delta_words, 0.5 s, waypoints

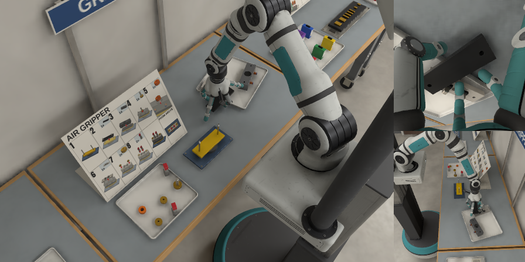R 97 1191 1020, 7 99 13, -72 -4 69, 68, tips 0 -42 147, 113 -36 129, 25 34 147, -25 34 147, -113 -36 130. Base. Camera 1217, 0 81 58, 100 -1 0

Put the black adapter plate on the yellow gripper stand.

R down 2 tipaway 0 close 10t500506500i500500500m498497500r503497500l499500500 B500500500
